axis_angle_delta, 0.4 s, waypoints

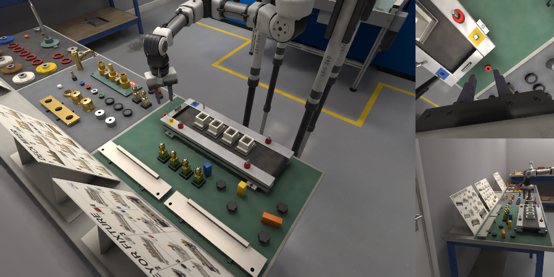R 609 -293 114, 0 0 -100, 86 -51 0, 39. Base. Camera 1120 324 715, -54 -42 -73, -61 79 0

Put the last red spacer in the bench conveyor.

position: -0.8 -2.2 -5.0; rotation: -0.05 0.00 -1.00 3.9; gripper: 3.5
base: 0.0 0.0 0.0
